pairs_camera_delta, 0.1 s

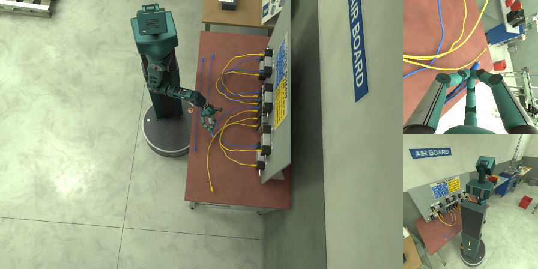R 59 -36 2069, 20 93 29, -76 34 -56, 0, tips 0 -9 153, 5 3 152, -9 5 154. Base. Camera 2122, 3 -30 -95

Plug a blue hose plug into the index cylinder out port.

position x=+16 y=-5 z=-15 rotation rx=-1.8 ry=-2.0 rz=-7.3 grip=-1 thumb thumb_x=+0 thumb_y=+8 thumb_z=-4 index index_x=-7 index_y=-4 index_z=-4 middle middle_x=+9 middle_y=-6 middle_z=-5 | base forward=+0 left=+0 turn_left=+0.0
